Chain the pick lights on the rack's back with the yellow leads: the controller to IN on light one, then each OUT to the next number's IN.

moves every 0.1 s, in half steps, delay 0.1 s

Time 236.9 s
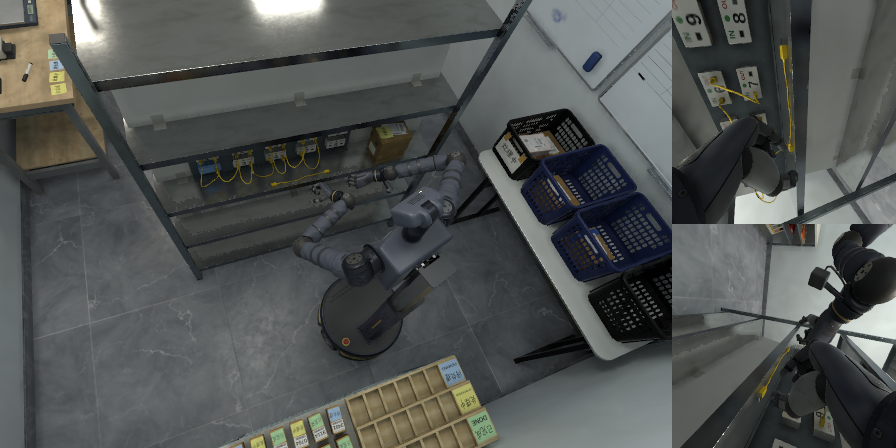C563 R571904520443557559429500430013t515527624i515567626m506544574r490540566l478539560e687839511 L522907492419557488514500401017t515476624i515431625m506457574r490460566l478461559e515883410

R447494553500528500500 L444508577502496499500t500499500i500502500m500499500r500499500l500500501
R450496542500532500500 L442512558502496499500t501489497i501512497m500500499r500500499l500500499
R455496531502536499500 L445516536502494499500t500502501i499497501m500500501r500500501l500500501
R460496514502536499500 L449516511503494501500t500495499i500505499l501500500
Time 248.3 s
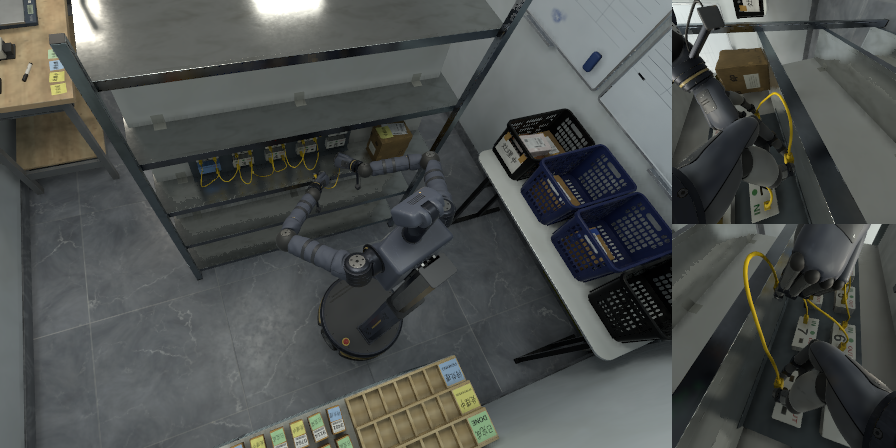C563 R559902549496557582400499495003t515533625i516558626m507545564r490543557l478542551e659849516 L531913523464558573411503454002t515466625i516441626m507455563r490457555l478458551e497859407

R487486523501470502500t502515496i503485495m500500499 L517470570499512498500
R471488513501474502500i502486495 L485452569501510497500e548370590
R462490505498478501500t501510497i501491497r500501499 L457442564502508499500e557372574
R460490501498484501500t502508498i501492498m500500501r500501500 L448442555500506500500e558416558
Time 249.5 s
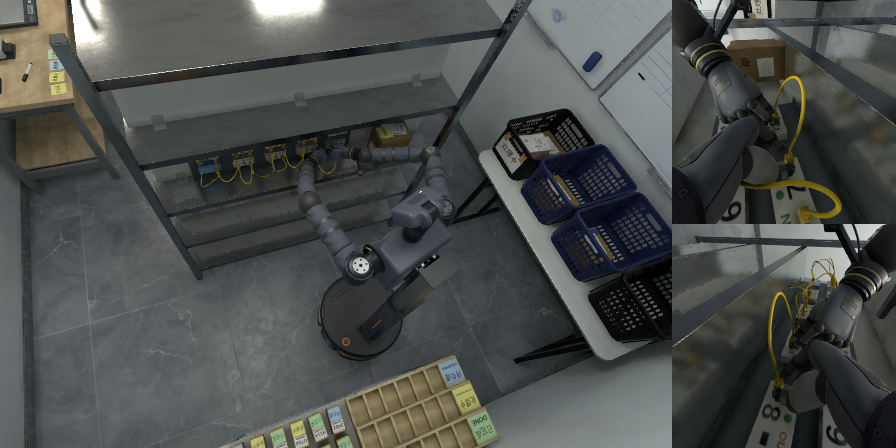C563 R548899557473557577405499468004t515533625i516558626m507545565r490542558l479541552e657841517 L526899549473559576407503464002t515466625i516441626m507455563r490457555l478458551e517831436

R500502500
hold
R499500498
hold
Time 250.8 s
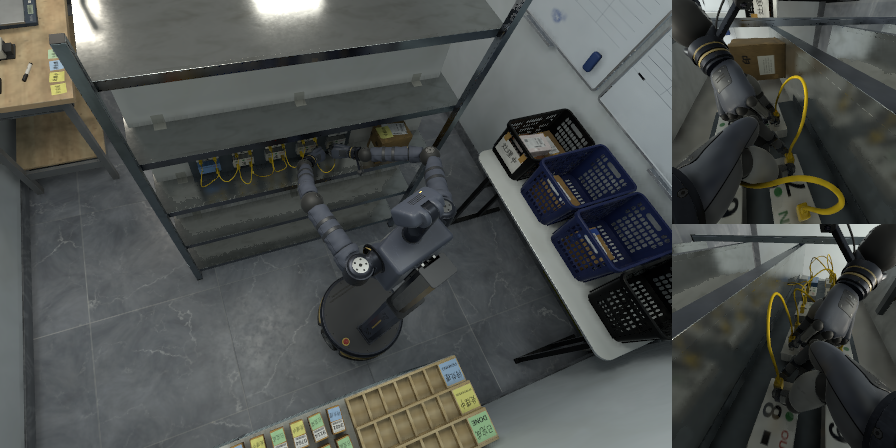C563 R548899559472557577405496469004t515533625i516558626m507545565r490542558l479541552e657843517 L524899551475558577406505465002t515466625i516441626m507455563r490457555l478458551e520834438

Rt501509497
hold
hold
R499502503t501510497i501490497l500500501 L499498503t502479493i503520492r500500501e497504499
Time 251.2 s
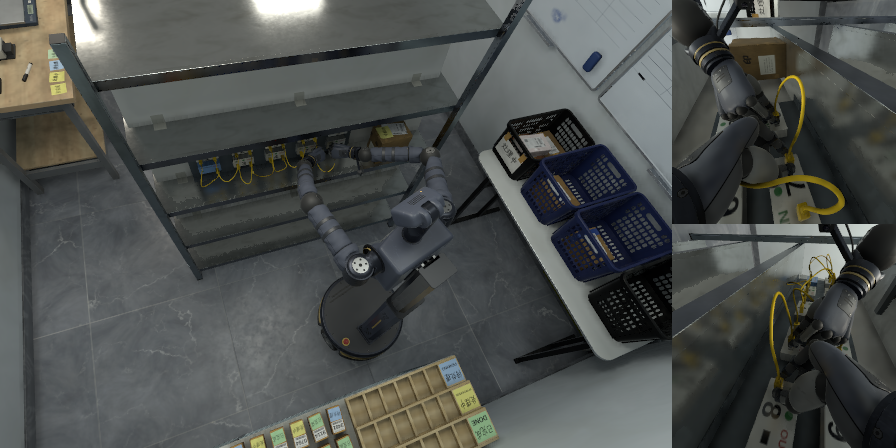C563 R548899559472557577405496469004t515533624i516558626m507545565r490542558l479541552e657843517 L524899551475558577406506465002t515466625i516441626m507455563r490457555l478458551e520834438

R500502504t502515496i502485495 L498498505t504470487i506529486e498508496
R498502510t502519494i503482493m500500499r500500499l500501500 L496500509t505466484i507533483e505514504
R497504515t503522492i504479491l500501499 L491502514t504466484
R496504522t503524490i505476489r500501499 L488502520
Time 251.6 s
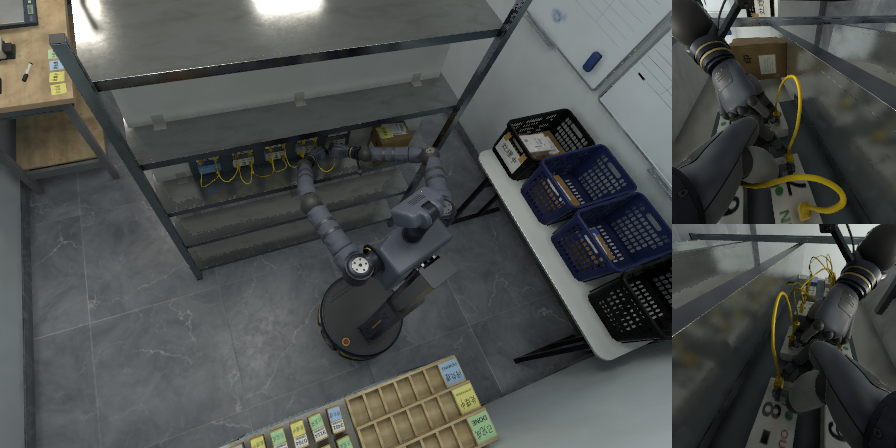C563 R548899560472557577405496469003t515534624i516558626m507545564r490542557l478542552e656843517 L524899552475558577406506466001t515465625i516441626m507455563r490457556l478458551e520836438

R495502530t503527489i505473488m500500499r500501499l500500499 L484500525r500500499
R496504531t503530487i505470485 L484502525
R496504531t503532485i507468483 L484504525
R498506526
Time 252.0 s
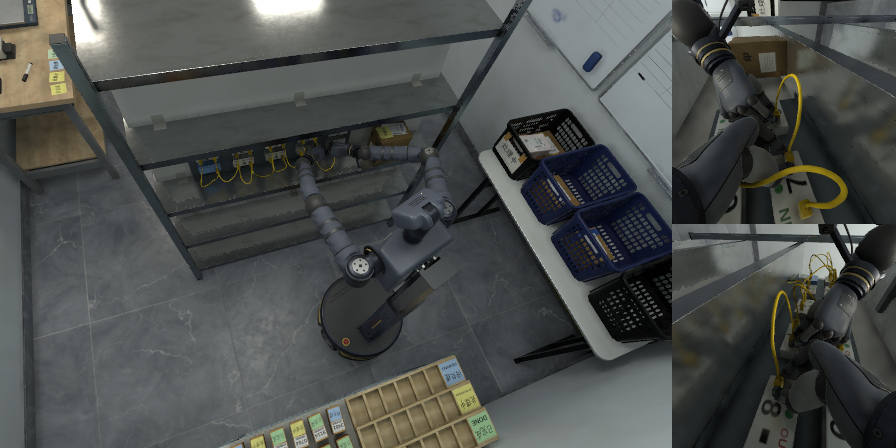C563 R547899562471557577405496468002t516534624i516558626m507545563r490543556l478542551e655842517 L523899553476558578406506466001t516464625i516441626m507455563r490457556l478458551e524840440

R499506523 L485504519
R500504513 L491504509e486492494
R501504502 L498502501e470482486
R500504496 L501502497e475486486
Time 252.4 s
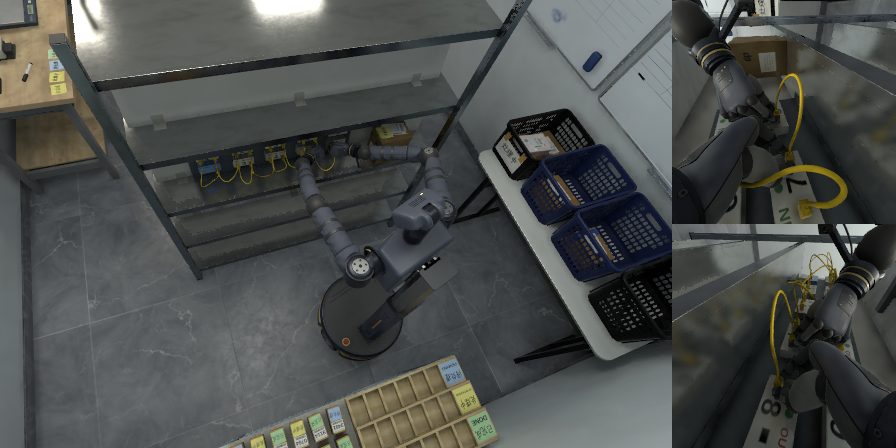C563 R547899562472557577405496468002t516535624i516558626m507545563r490543556l478542551e655842517 L523899553476558578406506466001t516464624i516441626m507455563r490457556l478458551e521839439

R499502494 L504502495e485496492
R500502496 Le495498496
Rt502525490i505474489m500500499r500500499 L504500498
R500502496t502520493i504479492l500500499 L501500497
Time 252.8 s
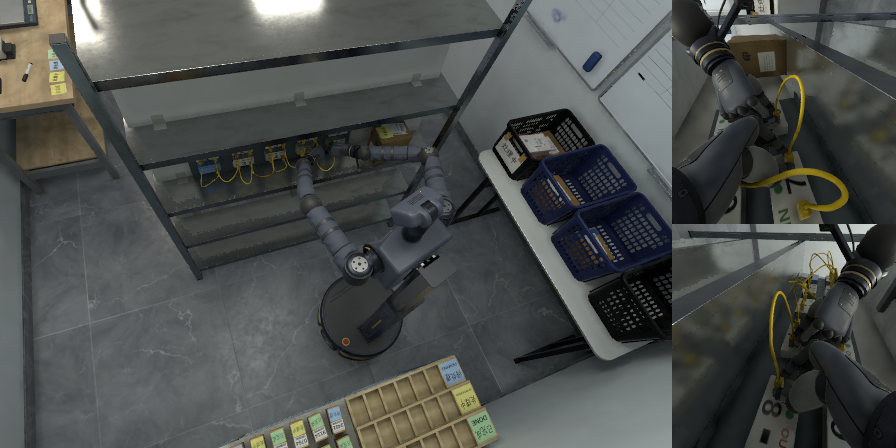C563 R547899562472557577405496469002t515535624i516558626m507545563r490543556l478542551e656843517 L523899553475558578406506465001t515464625i516441626m507455563r490457556l478458551e519838437

Rt503523491i505476489
Rt503526489i504472487
Rt503530487i503470484l501500500
Rt504524491i505476489
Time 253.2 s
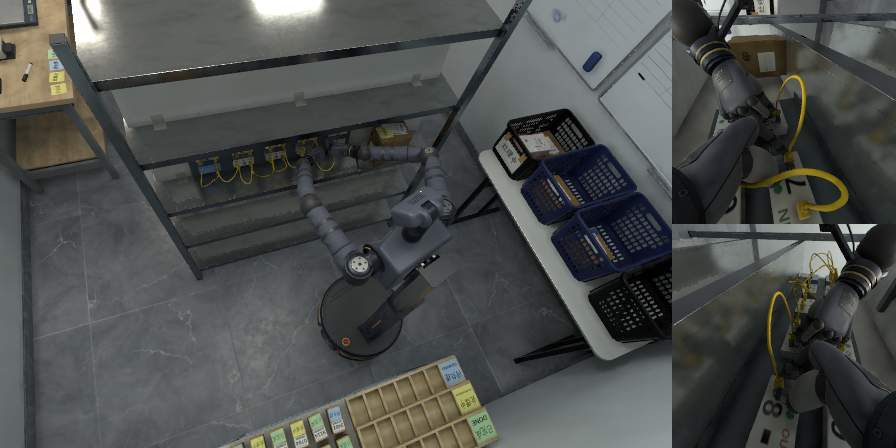C563 R547899561472557577405496469002t514534624i516558626m507545562r490543555l478542550e656843517 L523899553475558578406506465001t514464624i516441626m507455563r490457556l478458551e519838437

R500500500t502508498i502491498l500500501 L500498500t504476490i505525489m500500502r500501502l500501501
R500498500t501499500i501501500l499500500 L499498498t502494497i502507496m500503504r500501504l501503503
R504494491t501498500i501502500 L502492487t501507500i500494499m499501509r500502508l501503508e480490488
R511488478t501497500i500503500 L506484474t501508500i500493499r500501505e458478472
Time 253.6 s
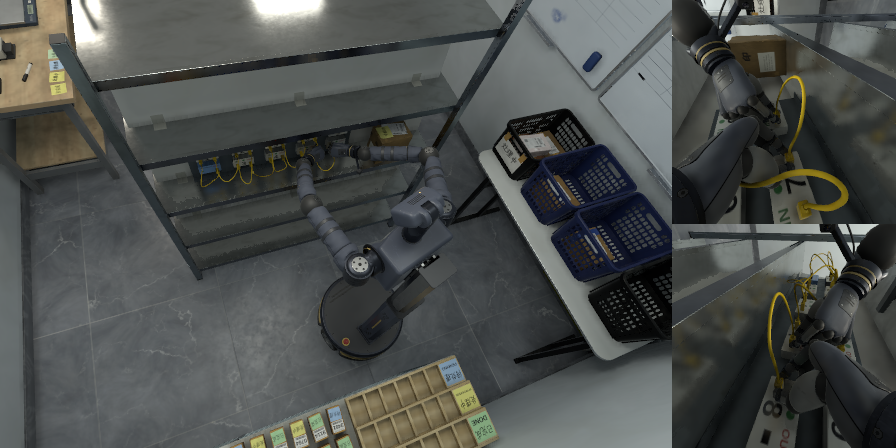C563 R548899561472557577405496469005t514532625i516560626m507545562r490543555l477542551e656843517 L523899552475558577406505465003t514466624i516440625m507457568r490458560l479461554e518838436

R521474459t501496500i500504500 L510472454t501508500i499492500m500499505l500500505
R531466447500500500500t501494500i499508499m500499505r500498504l501500501 L511460440t500505500i499496500m500500502r500500502
R528476458500496500500t500497500i499506499m500499504r500499504l502498505 L518440440t500501500m500500502
R521492475500492500500i499503499m499499509r500498507l502498507 L526420450i500501500r500500502
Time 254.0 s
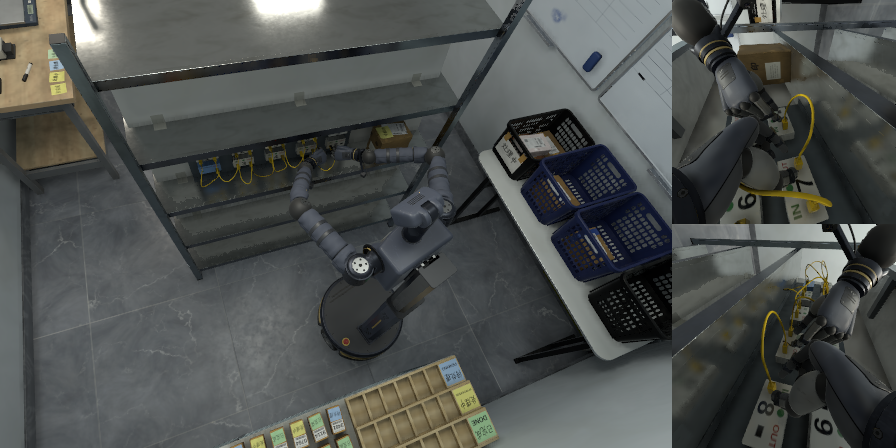C563 R552894552472557577405496468012t515528625i516566626m507544565r490542557l477542551e663841517 L526893542474558577406505465014t515474624i515433625m506456573r490459564l479461559e508831429

R516500483500490500500m499499507r500499504l501499504 L526412455498500501500r500500502
R516500480499488498500m500500503l500500502 L519412451r500501501
R517498473501484497500m500500502r500500502l500500502 L509414445498500501500r500501501
R515498465502476499500m500500502 L498430440
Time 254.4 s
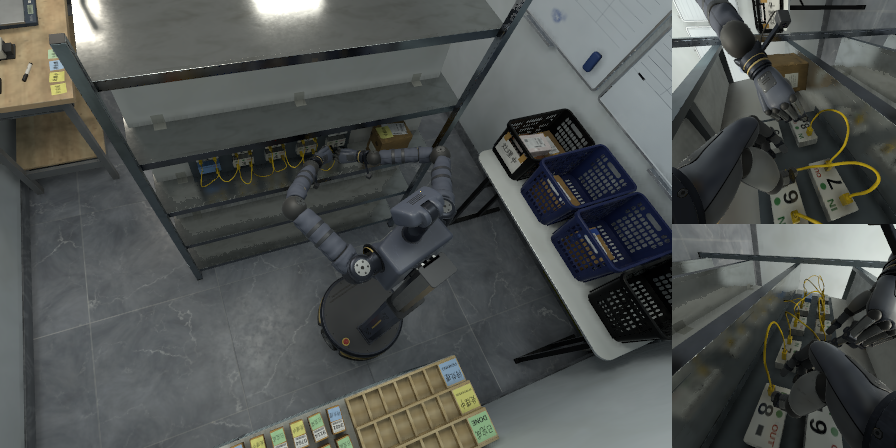C563 R556894547464557574409497458013t515527625i515567625m506543571r490541563l478540557e670838516 L531871530474558577406504465013t515473624i515434625m506456574r490460566l479461559e501808416

R508500464502470499500m500500502r500500502 L475478445499500503500
R498502467501468497500m500501502r500500502l500500501 L457530453499498503500
R497502465501472497500 L456566456
R501502459499476498500r500500502 L466578448498500501500
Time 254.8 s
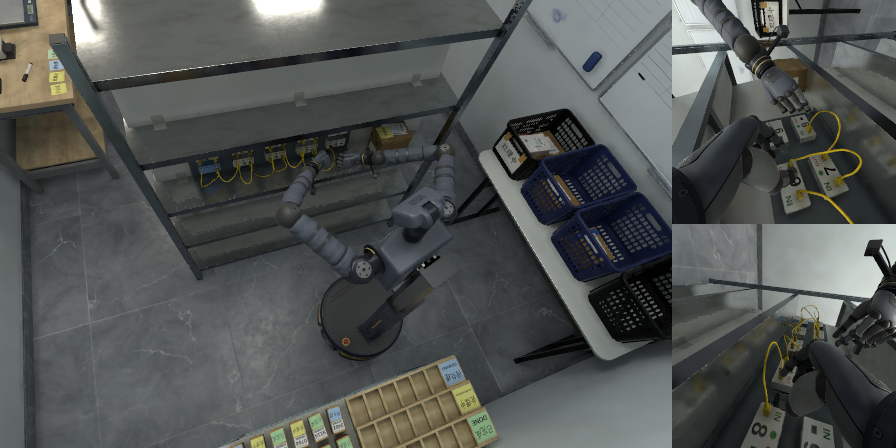C563 R557894539451557566419498441013t515527625i515567625m506543574r490541565l478540559e671833516 L525872520472558577407503464013t515473624i515434625m506456574r490460566l479461559e497806408

R507500444500478500500l501499501 L484570432499500503500
R514496433502482499500 L501554418
R521498425502486499500 L512544408
R522500422500488500500 L515536404
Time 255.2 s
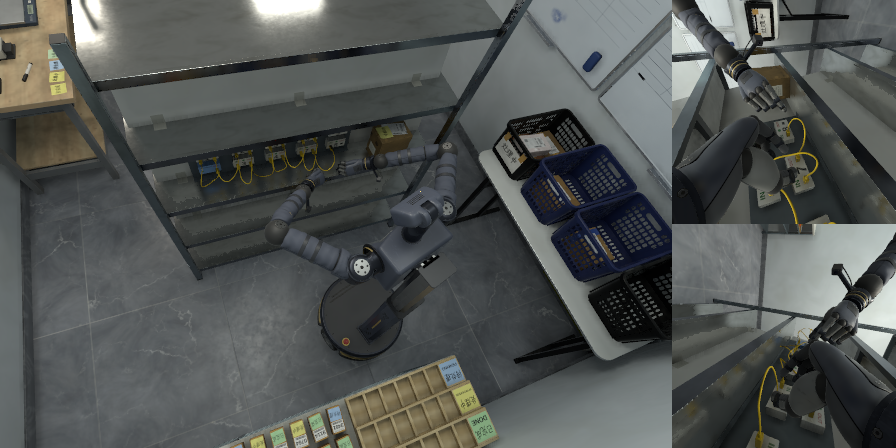C563 R559893524441557558430500429013t515527625i515567625m506544574r490540566l479539560e675830516 L523887501471558577407502464013t515473624i515434625m506456574r490460566l479461559e486821392

R523502420499488498500 L516530403
R524500417499490498500 L518522402501498502500
R526500416500492500500 L525516398
R525500419500492500500 L529510405498500501500
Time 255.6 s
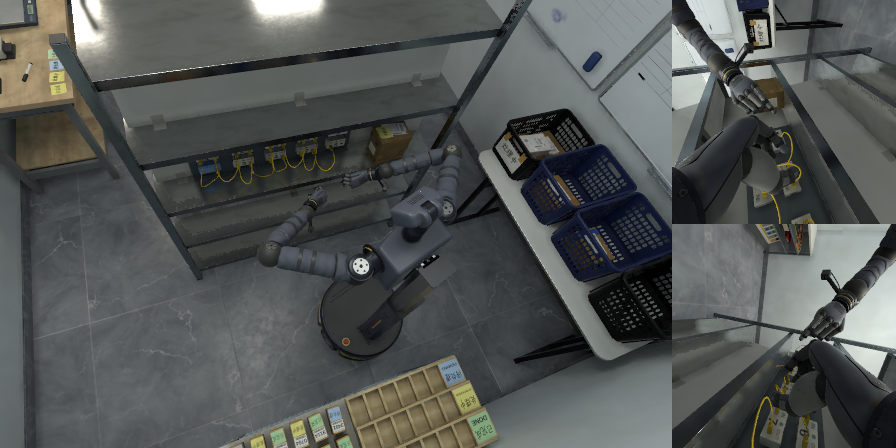C563 R564894508438557553435500424013t515527625i515567625m506544574r490540566l479539560e680832514 L526892482470557577407501463013t515473624i515434625m506456574r490460566l479461559e483827378

R516498449 L520504444
R505500484 L507502483
hold
hold
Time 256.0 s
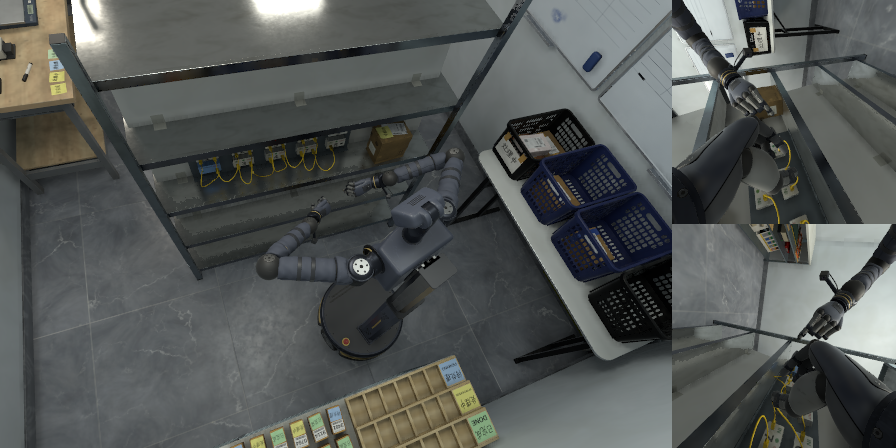C563 R567894499436557552437500422013t515527625i515567625m506544574r490540566l479539560e683835513 L530893471470557576407501463013t515473624i515434625m506456574r490460566l479461559e482829367

hold
hold
R501498497
R501498497 L502500499
